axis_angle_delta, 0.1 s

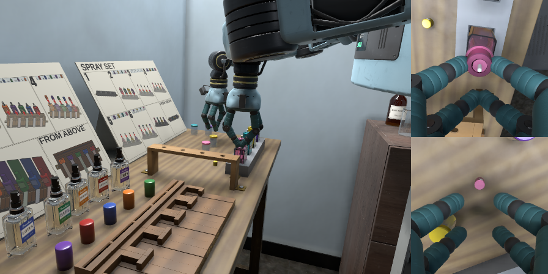R 434 -421 57, 0 0 -100, -64 -77 0, 25, tips 18 -21 131, 19 20 131, -19 21 131, -19 -21 131. L 346 -134 90, 0 0 -100, -100 8 0, 16, tips 19 16 130, 19 -16 131, -19 -5 130, -19 5 130. Base. Camera 349 613 301, 11 -96 -27, -99 -13 4

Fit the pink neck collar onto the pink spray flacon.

right position: 0.0 0.0 0.0; gripper: 2.6; thumb: 0.0 0.0 0.0; index: 0.0 0.0 0.0; middle: 0.0 0.0 0.0; ring: 0.0 0.0 0.0
left position: 0.1 0.0 -0.5; gripper: 0.1; thumb: 0.0 -2.0 -0.9; index: 0.0 3.1 -1.7; middle: 0.0 2.7 -1.8; ring: 0.0 -2.7 -1.8
base: 0.0 0.0 0.0
